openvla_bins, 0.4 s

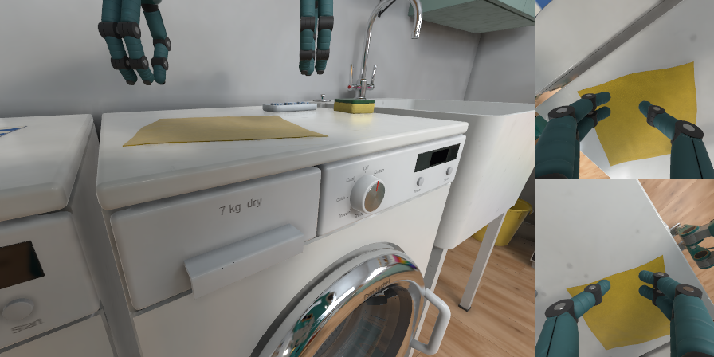R 66 -178 375, 1 93 36, -7 35 -93, 39, tips 0 -29 145, 12 27 146, -12 27 146. L -168 -151 344, 0 93 36, 7 -36 93, 39, tips 0 28 145, 12 -27 147, -12 -27 147. Camera 64, 0 -93 -36

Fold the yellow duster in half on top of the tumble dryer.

99 147 149 127 93 115 79 128 128 128 128 128 128 128 128 128 130 139 145 127 95 114 78 128 128 128 128 128 128 128 128 128
